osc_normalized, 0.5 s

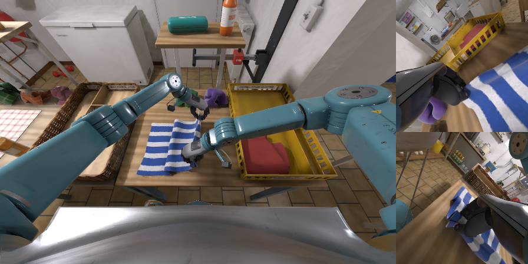R 325 20 58, 0 0 -100, 1 100 0, 5, tips 15 38 124, 22 57 125, 4 58 125. L 543 -9 66, 0 -5 -100, 0 100 -5, 3, tips 16 -39 123, 21 -57 124, 4 -57 125. Base. Head 0 57. Camera 127 0 581, 54 0 -84, 0 -100 0

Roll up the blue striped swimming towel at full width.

[0.002, -0.128, -0.184, 0.000, 0.000, 0.000, 1.00, 0.000, 0.000, 0.000, 0.000, 0.000, 0.000, 0.000, 0.000, 0.000, -0.002, -0.141, -0.217, 0.058, 0.008, -0.003, 1.00, 0.000, 0.000, 0.000, 0.000, 0.000, 0.000, 0.000, 0.000, 0.000, 0.000, 0.000, 0.000, 0.000, 0.000]
